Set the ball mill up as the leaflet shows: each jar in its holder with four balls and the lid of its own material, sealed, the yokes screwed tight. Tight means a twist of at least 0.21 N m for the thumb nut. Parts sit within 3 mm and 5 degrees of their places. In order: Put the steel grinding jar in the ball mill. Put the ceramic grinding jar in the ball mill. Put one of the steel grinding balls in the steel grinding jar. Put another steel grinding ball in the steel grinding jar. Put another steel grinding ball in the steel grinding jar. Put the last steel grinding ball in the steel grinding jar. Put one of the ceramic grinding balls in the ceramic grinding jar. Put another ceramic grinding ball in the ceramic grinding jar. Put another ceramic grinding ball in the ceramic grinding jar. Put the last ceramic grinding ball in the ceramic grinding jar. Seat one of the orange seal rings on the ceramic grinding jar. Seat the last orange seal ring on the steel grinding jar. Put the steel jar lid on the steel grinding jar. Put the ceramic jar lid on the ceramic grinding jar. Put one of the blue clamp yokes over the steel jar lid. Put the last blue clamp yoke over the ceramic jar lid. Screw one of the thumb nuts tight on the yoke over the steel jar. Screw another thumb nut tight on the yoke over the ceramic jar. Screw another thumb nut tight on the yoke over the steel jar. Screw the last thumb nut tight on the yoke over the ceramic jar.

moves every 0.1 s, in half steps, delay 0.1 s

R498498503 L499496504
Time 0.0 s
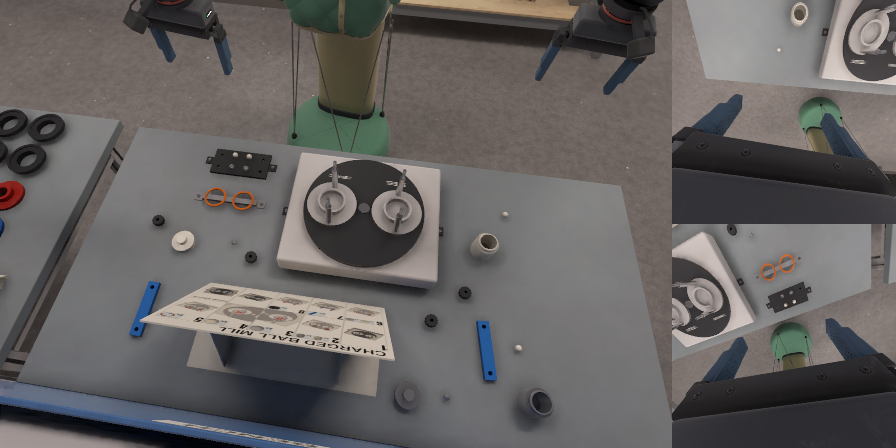C564 R436632402500600500405500530110e349595493 L609629384500600500405500530110e680617479

B502503500
B508510500
B515518500
B521526500
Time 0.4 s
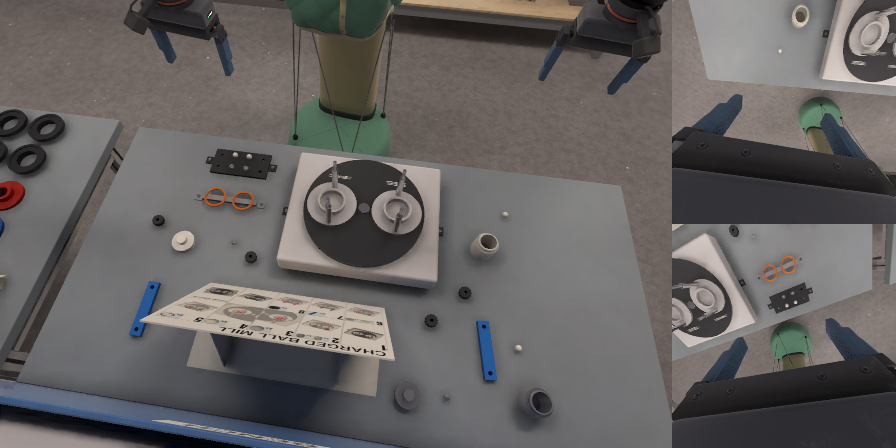C564 R437632400500600500405500530110e350596491 L611628382500600500405500530110e682617477

B526533500
B530539500
B532542500
R499494507 L498494506 B532541500
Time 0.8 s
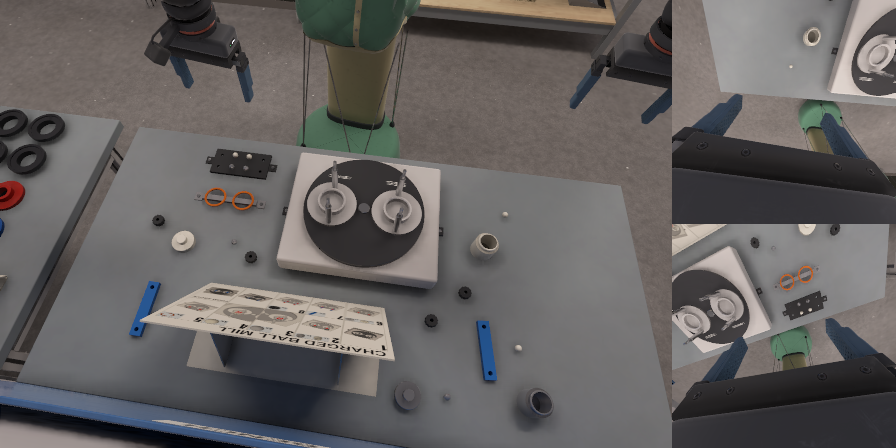C564 R449633383500600500405500530110e360596476 L622629365500600500405500530110e692617463

B530538500
B528535500
B522527500
B515519500
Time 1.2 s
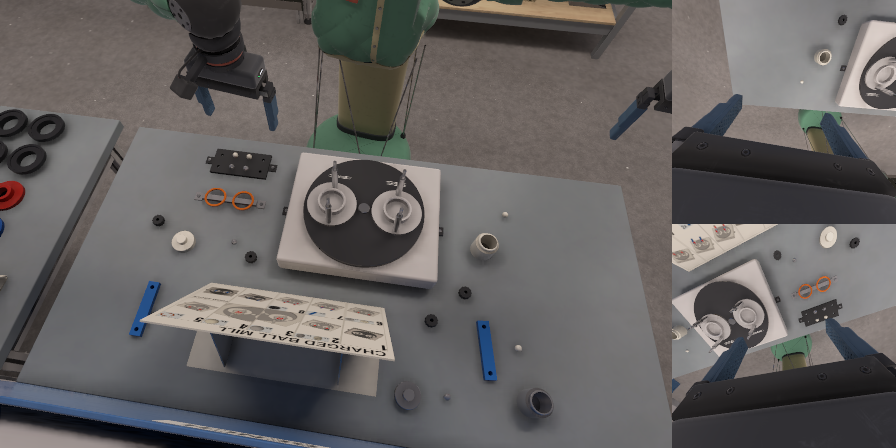C564 R460633367500600500405500530110e372595460 L634629348500600500405500530110e704616445

B507510500
hold
hold
hold
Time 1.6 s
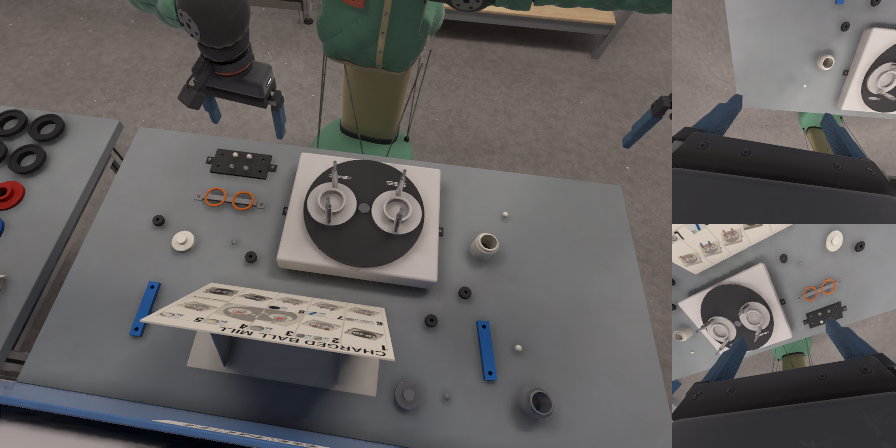C564 R462632364500600500405500530110e375595455 L636628345500600500405500530110e707617440

hold
hold
hold
hold
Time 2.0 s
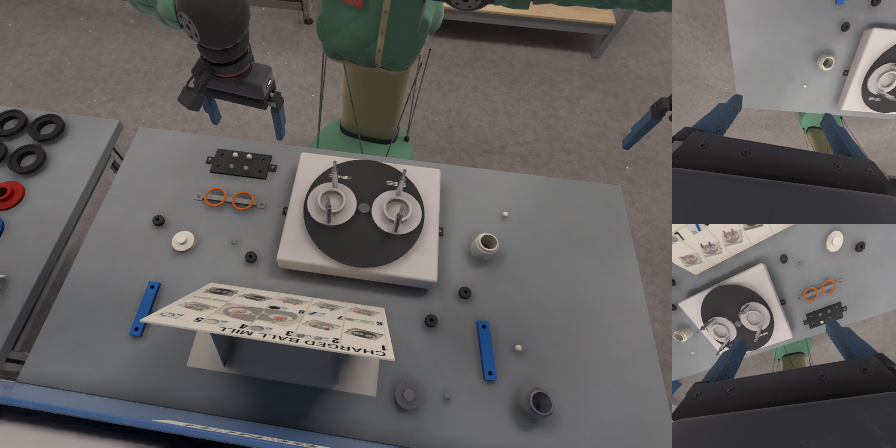C564 R463633363500600500405500530110e376596454 L636629344500600500405500530110e707617440

hold
hold
L492498484500500500466
L484504462497498500500e479482468
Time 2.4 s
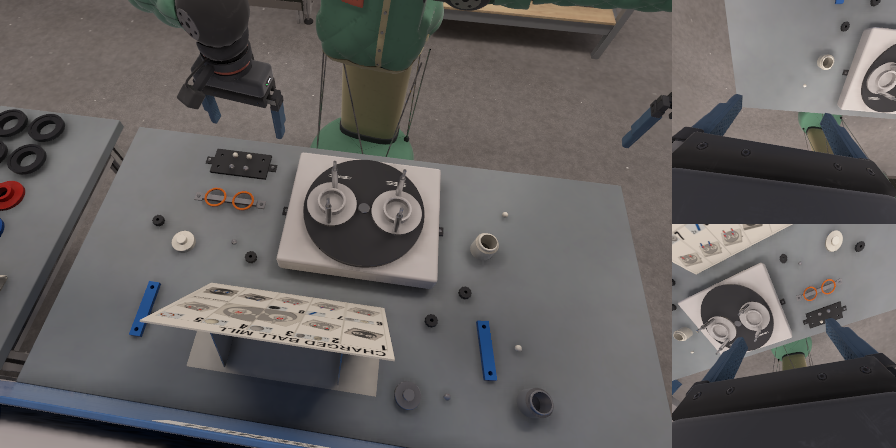C564 R462632364500600500405500530110e375595454 L636628345500600500405500530110e707617440

L476526443
L472554432496498502500
L471564427494496501500
L470562428494496501500
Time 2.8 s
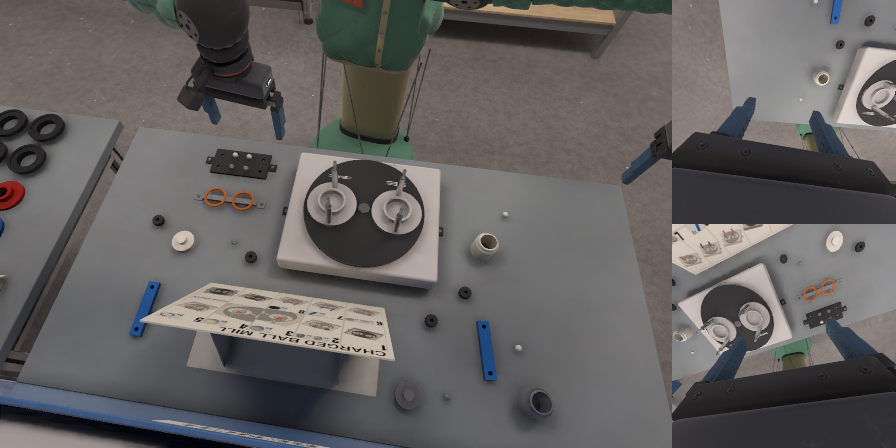C564 R462633363500600500405500530110e376596454 L631637331499600498404500528076e703613433

L468564427494496501500e458474447
L469566425493496502500e457474448
L469564425493496502500
L471564427494498501500
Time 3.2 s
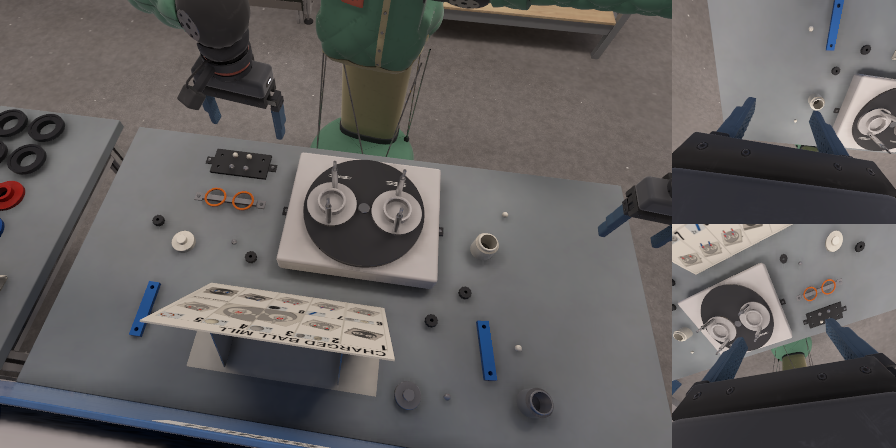C564 R462632363500600500405500530110e375595454 L625652314499600495403500525076e696609424

L469566425494498501500
L469566425494496501500e441494433
L469564425492496501500e439494435
L471562427492496501500e436500432
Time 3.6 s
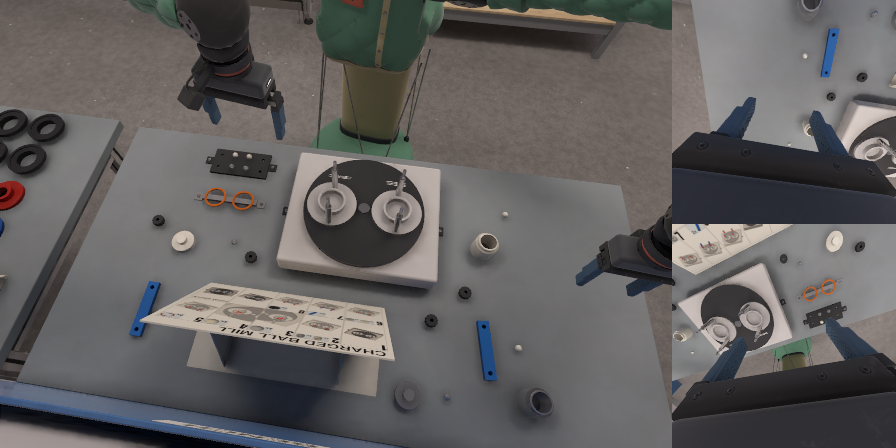C564 R462633363500600500405500530110e375595454 L618667297498600492403500523076e686607413

L473564428494496501500e433508433
L471566427494496501500e429518429
L469566425493496502500e426522429
L471564424493496502500e421526428
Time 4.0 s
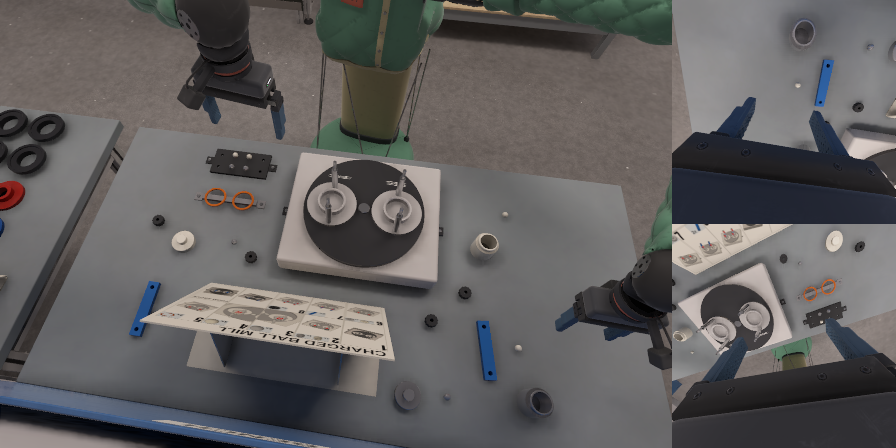C564 R462633363500600500405500530110e375595454 L612682281498599489402500520076e674608401

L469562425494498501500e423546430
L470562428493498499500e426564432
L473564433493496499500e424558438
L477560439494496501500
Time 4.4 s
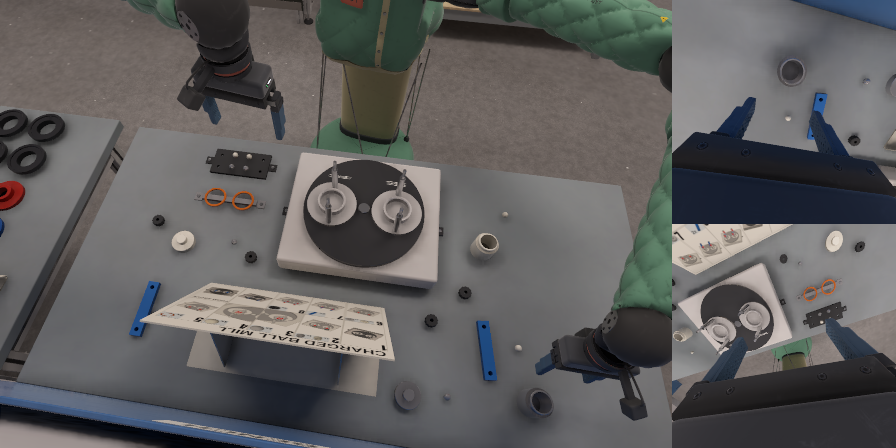C564 R462633363500600500405500530110e375595454 L606697264498599485402500518076e661616388

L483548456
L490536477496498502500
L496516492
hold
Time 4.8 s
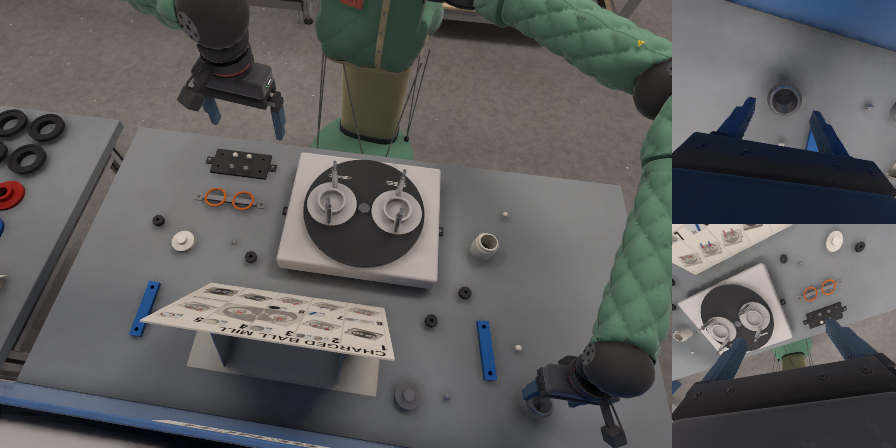C564 R462633363500600500405500530110e376595454 L603708255497599483401500516076e652624381

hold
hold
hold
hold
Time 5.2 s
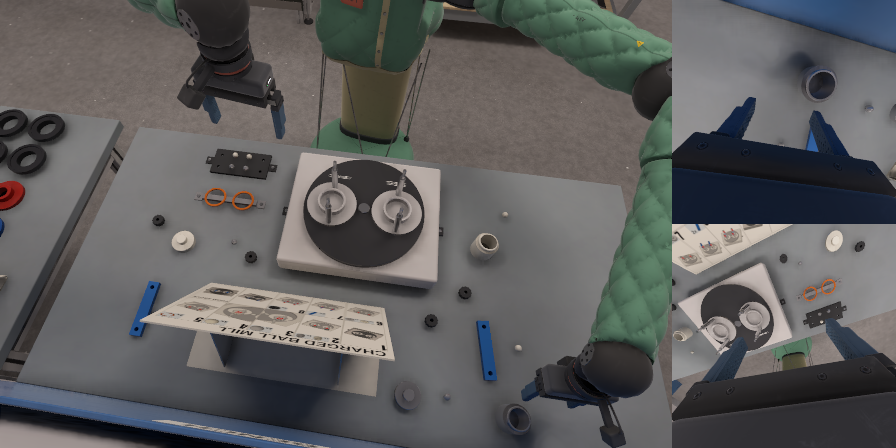C564 R462632364500600500405500530110e375595455 L603708255497598483401500516076e652624381

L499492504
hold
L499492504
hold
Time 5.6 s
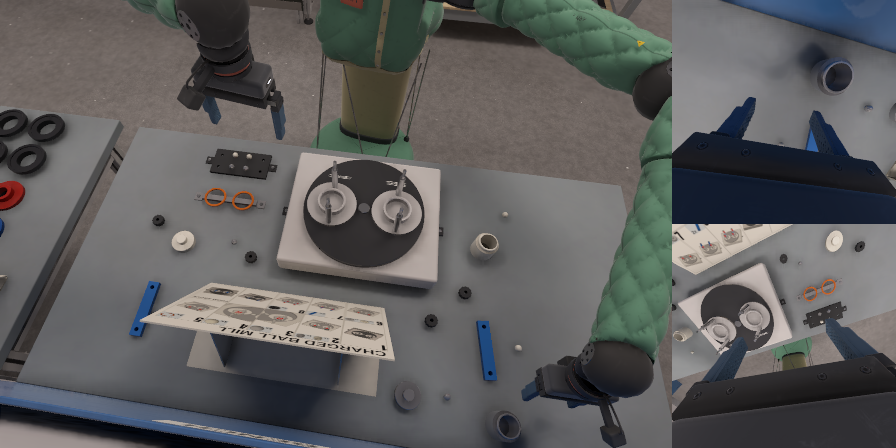C564 R462632363500600500405500530110e375595455 L603707255497598483401500516076e652624381

hold
L495484503500494500500
L489474501498486499500
L481474495498476499500
L475484490501468498500e451520475
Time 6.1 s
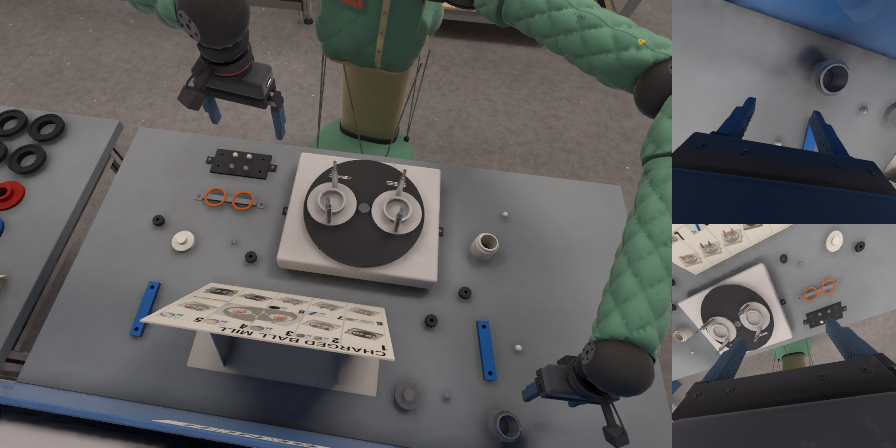C564 R462633363500600500405500530110e375595455 L602705255498598482401500511076e651623381

L470490489500464500500
L470496489500464500500
L471494488500466500500
L470494487500466500500
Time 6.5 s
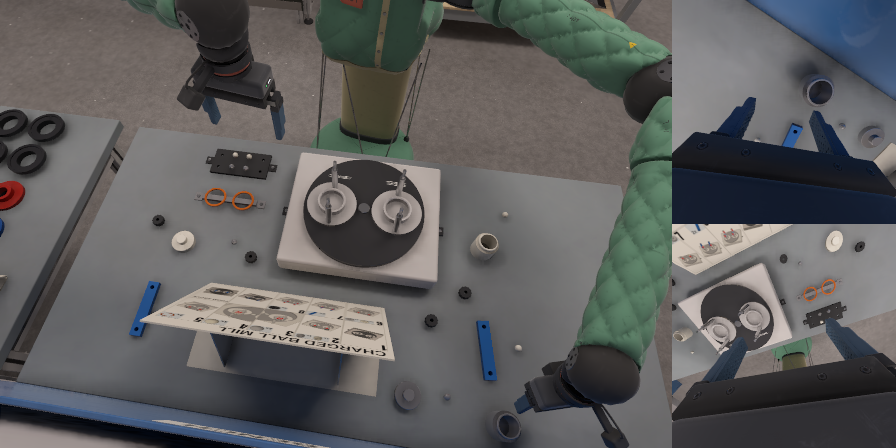C564 R462633363500600500405500530110e375595454 L596703252502598483401500486076e645623377

L469494488500464500500
L469496488498464499500
L471498488498464499500e427516471
L471500488500466500500e424520471
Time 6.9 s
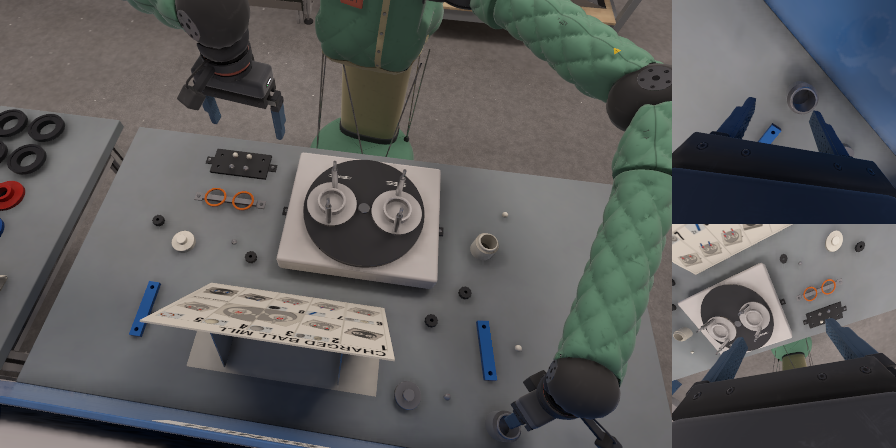C564 R462632363500600500405500530110e376595454 L590703249507598484408500460076e636624374

L476500489500468500500e427524473
L477506490498470499500
L483512492498480499500
L489516494500490500500
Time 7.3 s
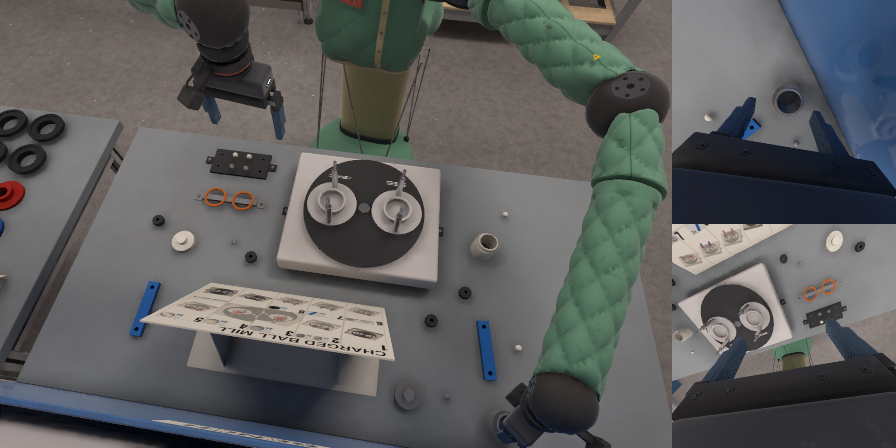C564 R462633363500600500405500530110e376595454 L584705246511598486421500439076e626624370

L493508499500496500500
L498498503
hold
hold
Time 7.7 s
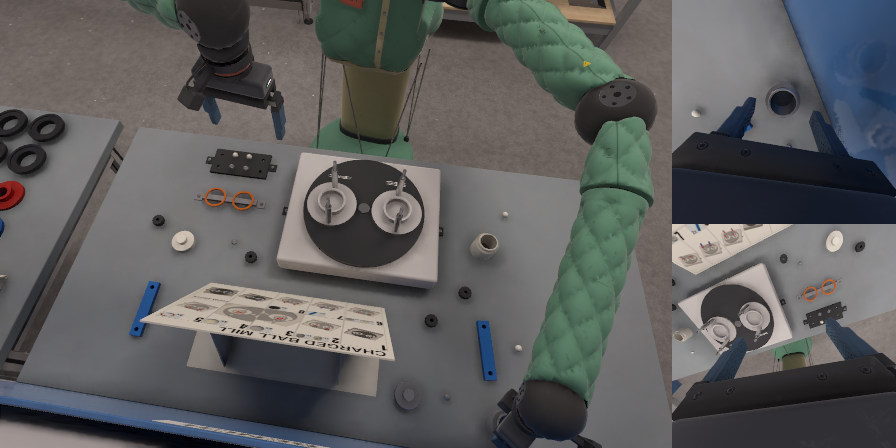C564 R462633363500600500405500530110e376595454 L583708244511598487424500435076e623626369

L502510504
L503526502
L504538501
L504540498
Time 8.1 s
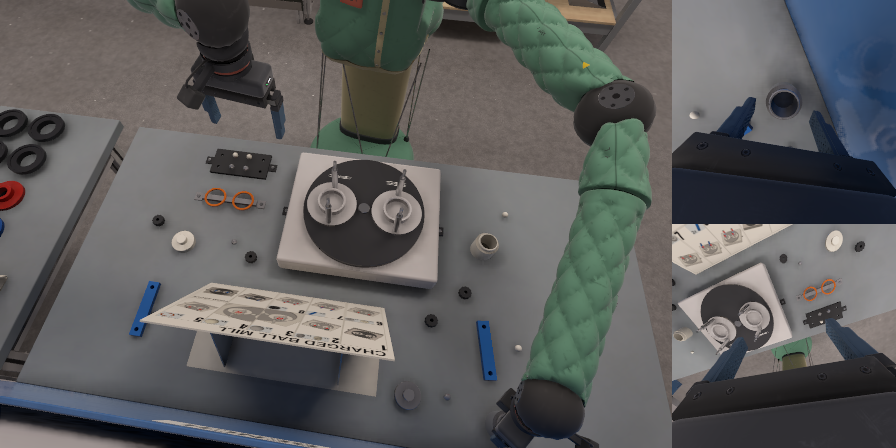C564 R462632364500600500405500530110e376595454 L583711244511598487424500435076e623628369

L504530498
L502520501e461534488
L500508503
hold
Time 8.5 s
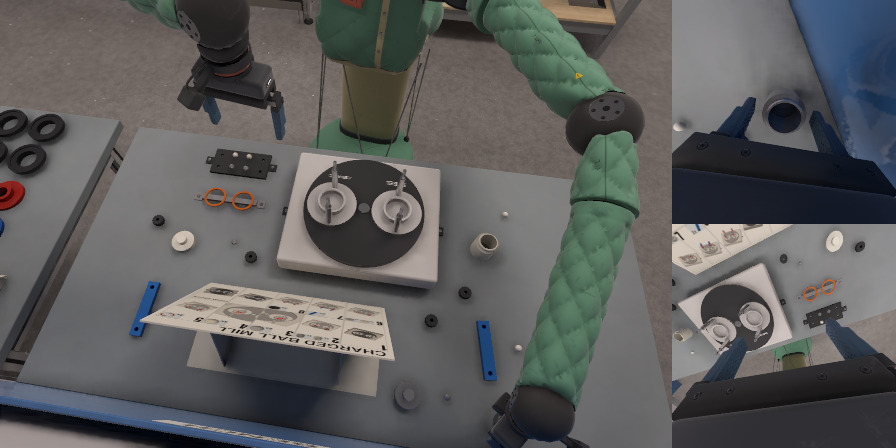C564 R462633363500600500405500530110e376595454 L584719244511599487424500435076e621633368

hold
hold
L499496504500500500460
L499496504500500500460
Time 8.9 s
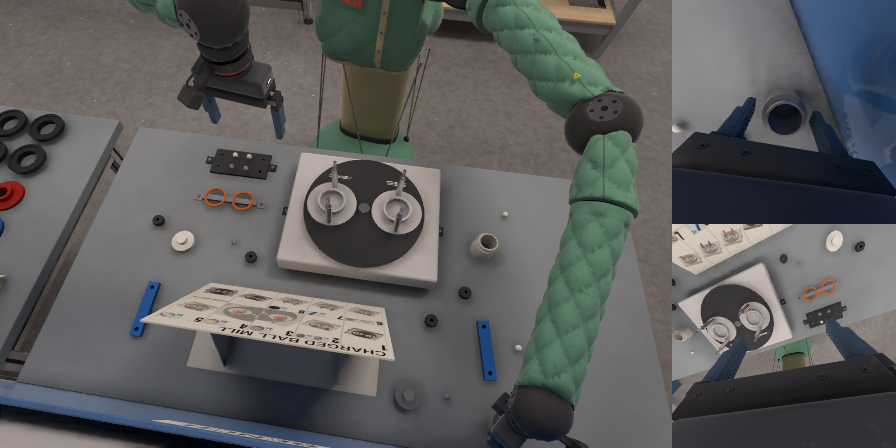C564 R462632363500600500405500530110e376595454 L584719243511598487424500435076e621633368

L499494504500500500460
L499494504498500499460
L499490504498500499490
L496472515500504500490
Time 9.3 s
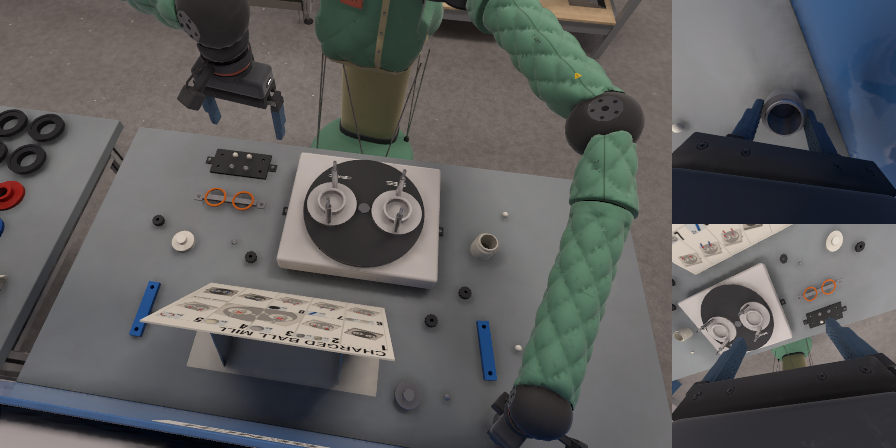C564 R462633363500600500405500530110e376595454 L584719244512598487424500435055e622633368

L492450529500506500490
L487438559499510502500
L482438585500514500500e561476522
L479442595500516500500e563478526
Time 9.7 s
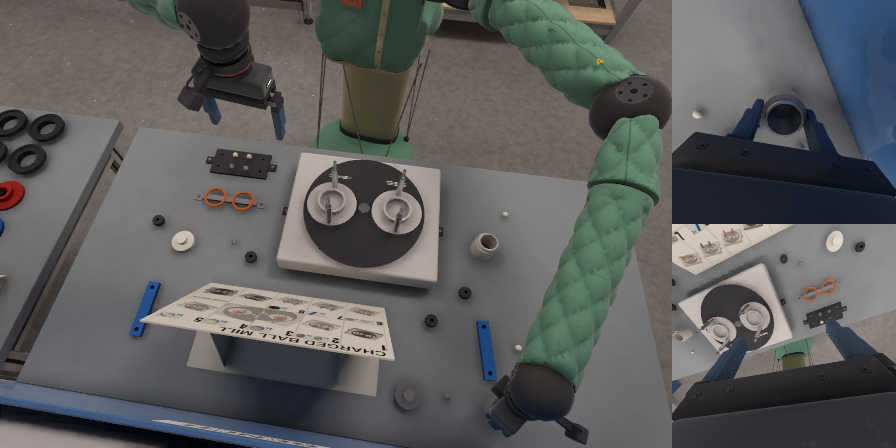C564 R462633363500600500405500530110e375595455 L582711252511598486420500440055e630626371

L478448597502518501500e551478522
L475450597502518501500e547478524
L476452596501516498500e540480524
L475450597501516498500e536480523
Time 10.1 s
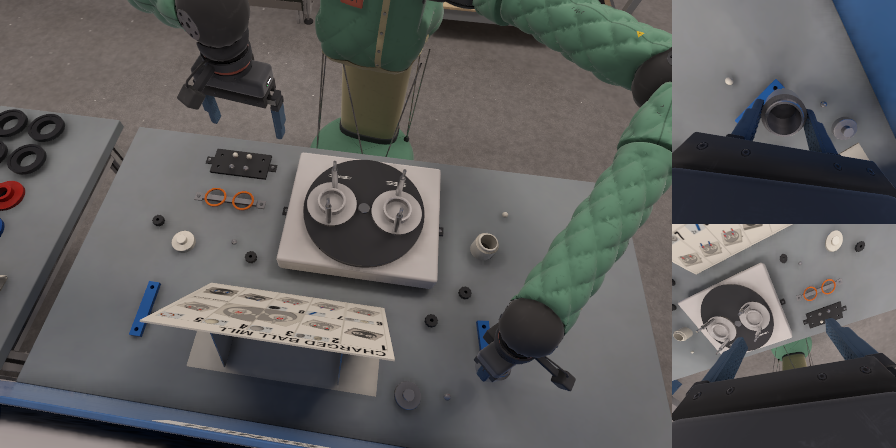C564 R462632364500600500405500530110e375595455 L577701273508598484413500450055e647618379

L476450598502516501500e534478524
L478450597502518501500
L476450598500518500500
L474450599500516500500e524488518
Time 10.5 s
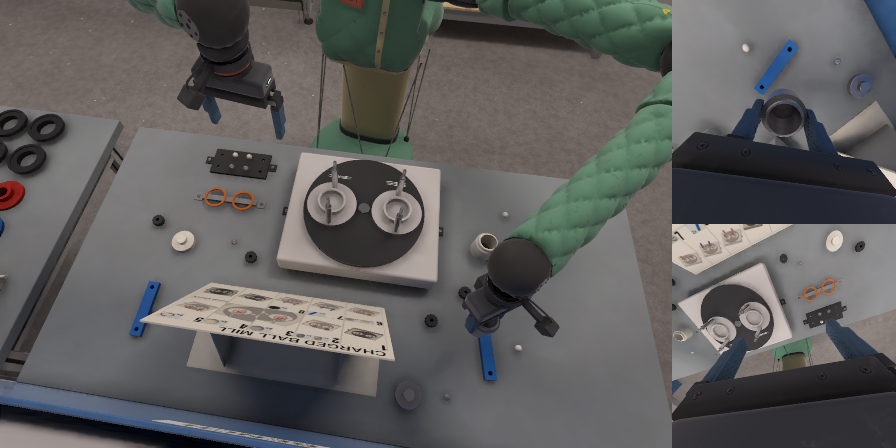C564 R462632364500600500405500530110e375595454 L573692293507598483407500462055e659612387

L472452595501516498500e518484516
L470452593501518498500e513482515
L469452595502518501500e512486514
L466450595502516501500e510488513
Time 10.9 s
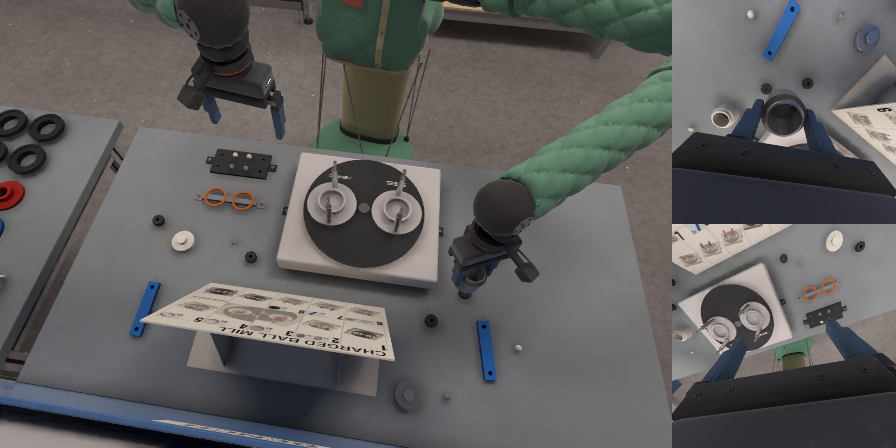C564 R462633363500600500405500530110e375595454 L567683313505598482403500474055e666608394

L466450593500516500500e504486508
L461450592501518498500e495480503
L457450591501518498500e492480501
L452452587500516500500e485482496
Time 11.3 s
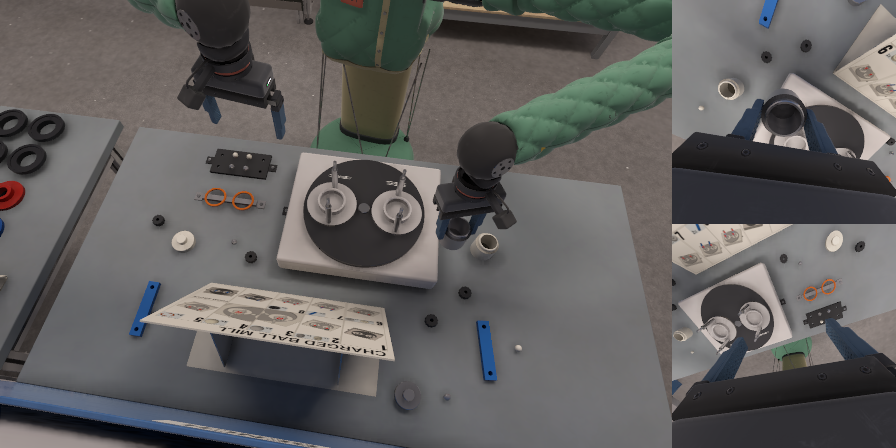C564 R462632364500600500405500530110e376595454 L559673333503598482401500487055e670604399

L446454582502516501500e476476492
L438464583502518501500e464474484
L434486581500518500500e457480477
L443526567500516500500e459496471
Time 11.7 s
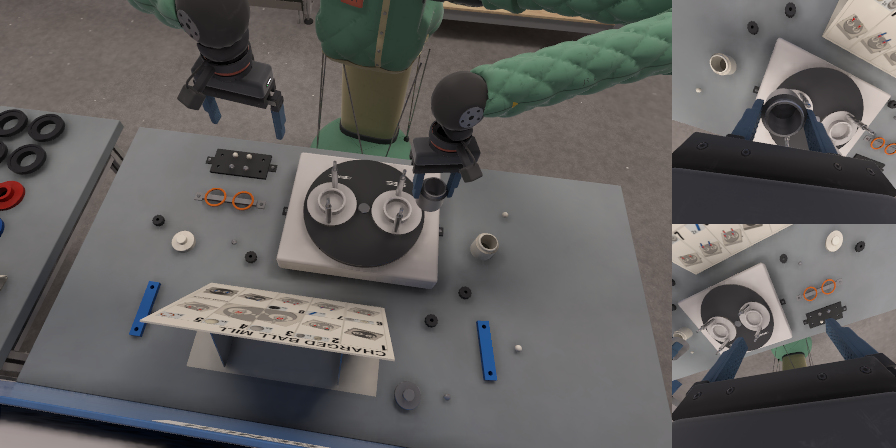C564 R462632364500600500405500530110e376595454 L547666351500598482400500499055e668599399

L455562551500516500500e460514466
L473586532500516500500e470532467
L484592520500516500500e475540467
L493578512500512500500e483536474
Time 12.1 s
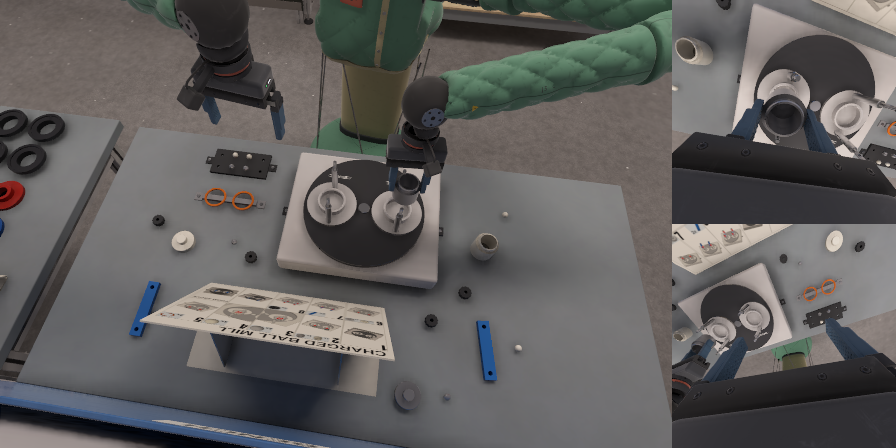C564 R462633363500600500405500530110e376595454 L539681360498598482401500511055e662601394

L497560508500508500500e486530479
L498534503e485520483
L498516503e487512487
Le489506491
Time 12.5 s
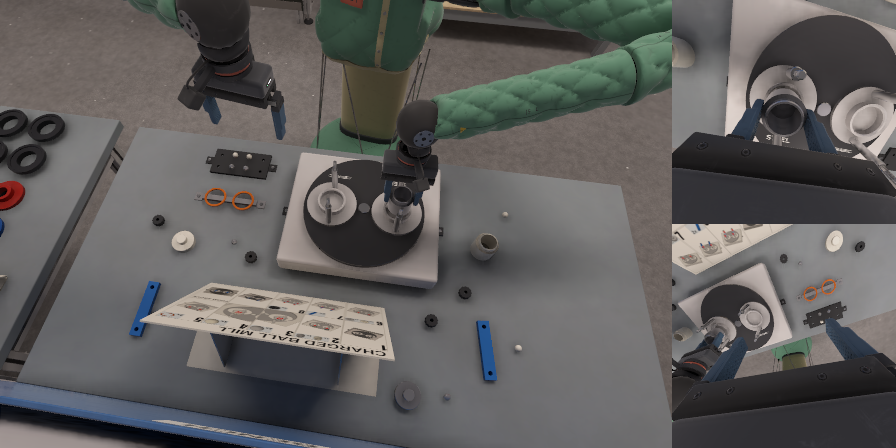C564 R462632363500600500405500530110e376595454 L538693360497598483401500516055e660606391

hold
hold
hold
L499498502
L496504502
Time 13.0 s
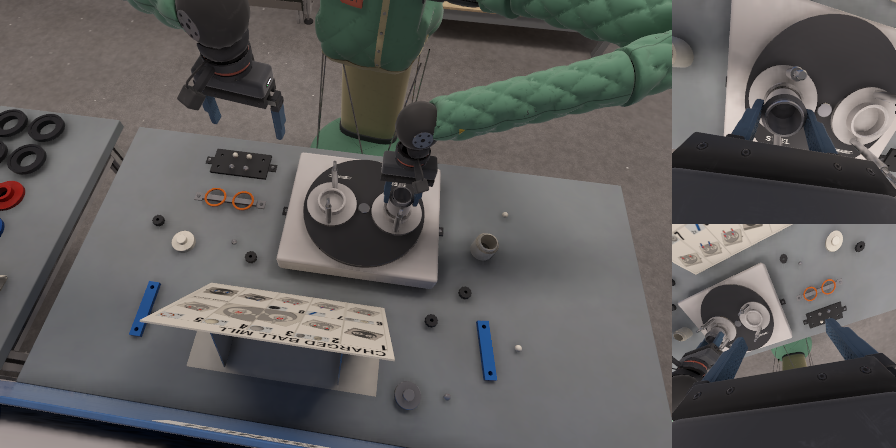C564 R462632363500600500405500530110e376595454 L538694360497598482401500516055e660607390

L498510503
L498514503
L499516502
L500514503
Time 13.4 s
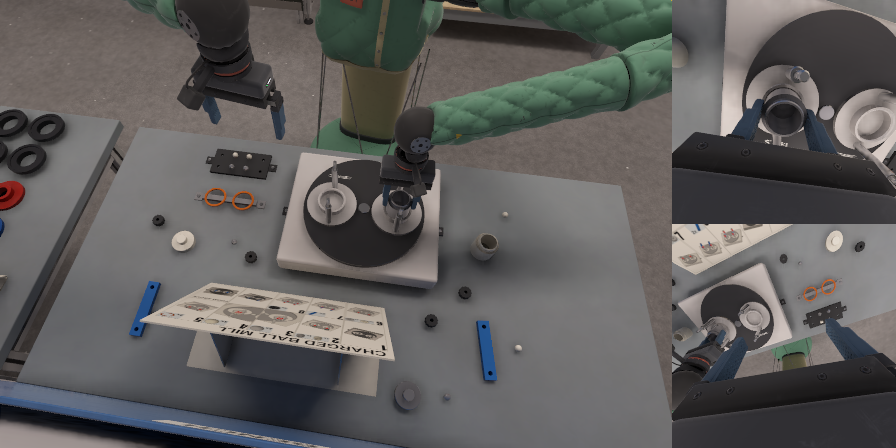C564 R462633363500600500405500530110e376595454 L538698360497598483401500516055e660608389

L500506503
hold
hold
R498498503500500500460 L498498503500500500521
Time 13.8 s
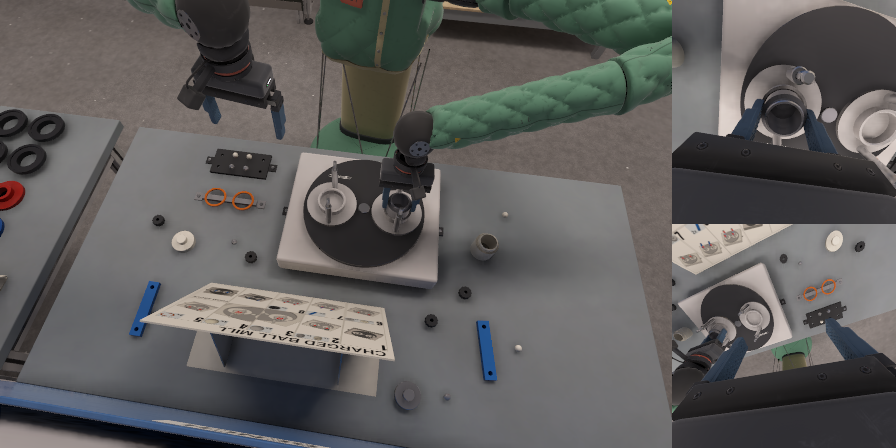C564 R462632364500600500405500530110e376595454 L538700360497598482401500516055e659610389

R498498503500500500460
R500498503500500500460
R500498503500500500460
R498496503500500500460 L500498503
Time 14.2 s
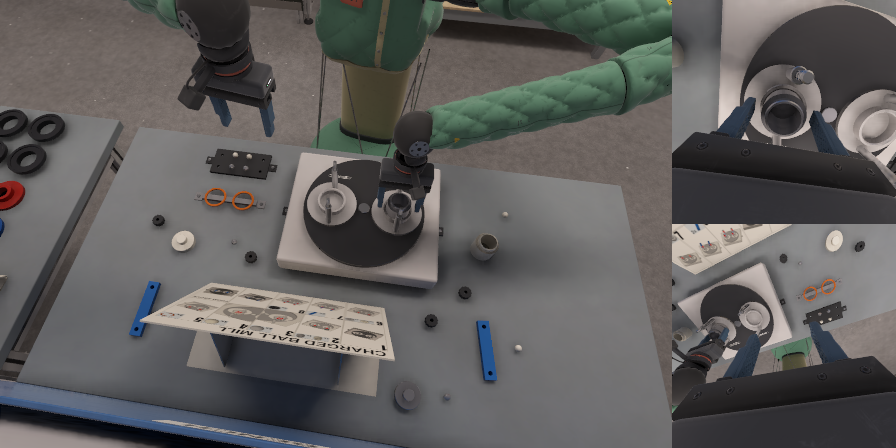C564 R463633364500600500405500530059e376595454 L538700360497598483401500516076e659610389

R498496503
hold
hold
R495502509 L499484504
R490510520 L499460507e496484502
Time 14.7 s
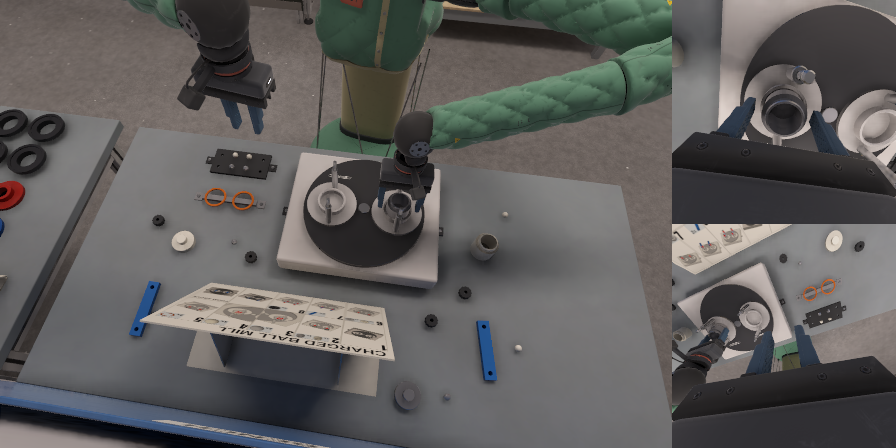C564 R462632364500600500405499530030e376595454 L538700360497598483401500516076e659610389

R481530534498498499500 L514440508e513478515
R474558543498496499500 L538432504e538486530
R473580547500496500500 L564448496e558506540
R474586546500496500500 L585478483e570526544
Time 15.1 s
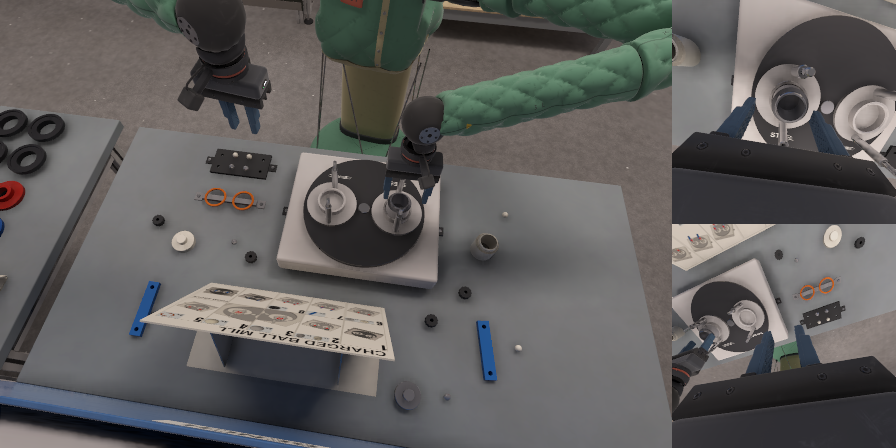C564 R459640369500600500404500528030e370599459 L542689361497598482401500516076e665606394

R476588544500494500500 L592508473e568538543
R474588546 L596522468e567542545
R474588546501496498500 L592526470e556542542
R473586547501496498500 L591526472e555544543
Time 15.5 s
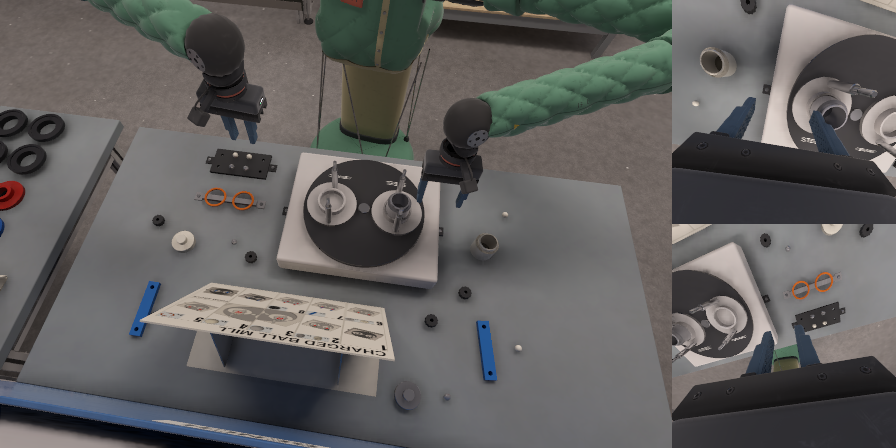C564 R454660379500600500403500525030e362609466 L561689356497598483401500516076e681613405

R473584547500496500500 L588526472e549544541
R473584547500496500500 L589530473e540538539
R474586546500496500500 L583536471e537548534
R474586546500496500500 L569542473500500500500e529552525
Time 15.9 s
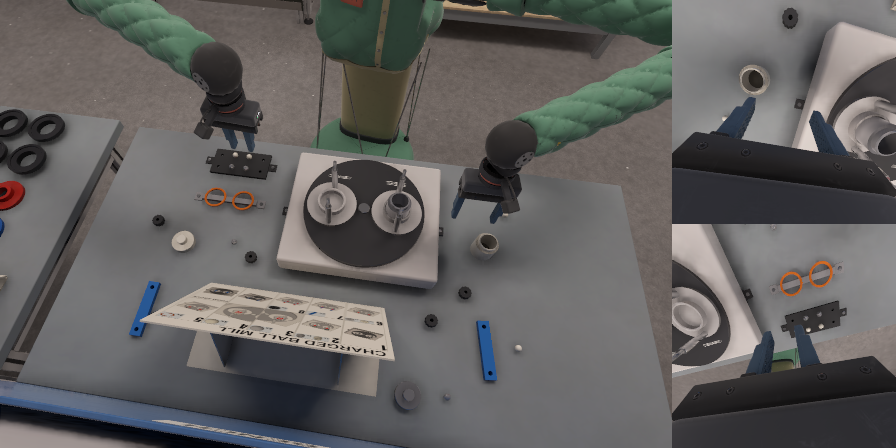C564 R448679389500600500402500522030e354619474 L582696349497598483401500516076e694623417

R473588545500494500500 L553546478
R473586545 L525538487
R473586545500496500500 L509526495
R477584543500496500500e486538525 L500510500
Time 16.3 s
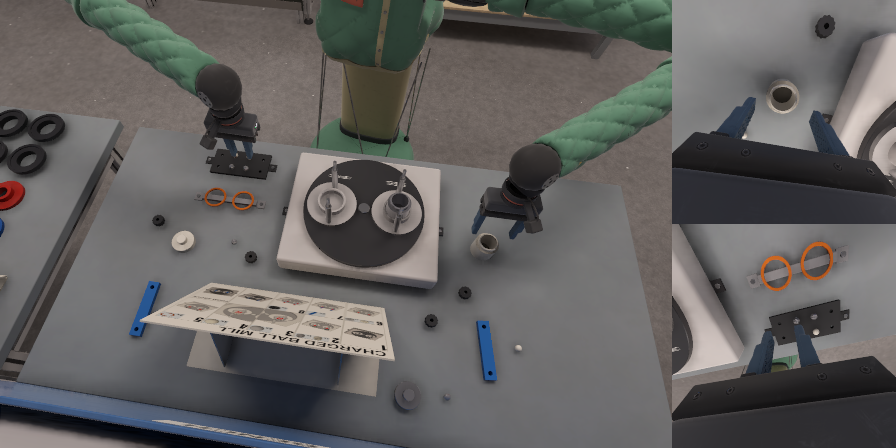C564 R442699398500600500402500519030e349629482 L593706344497599483401499516076e699631422

R483570532500496500500
R491550518
R495532509
hold
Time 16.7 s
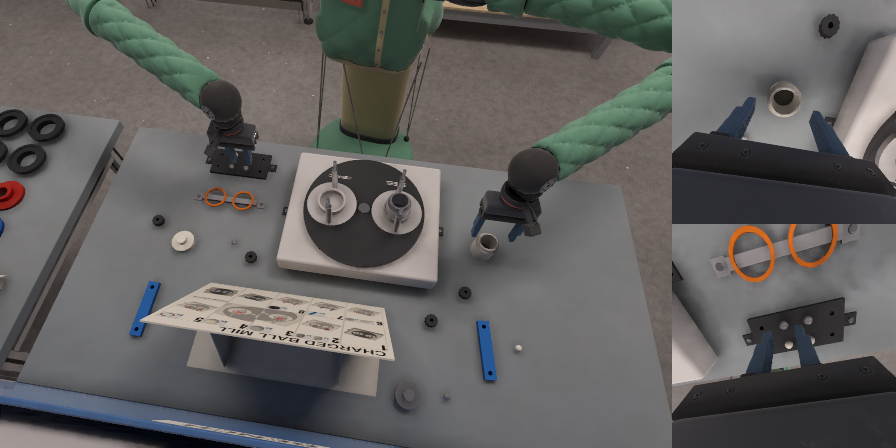C564 R439714404500600500401500516030e346636487 L594708344497598483401500516076e700632422

hold
hold
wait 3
R499496504
hold
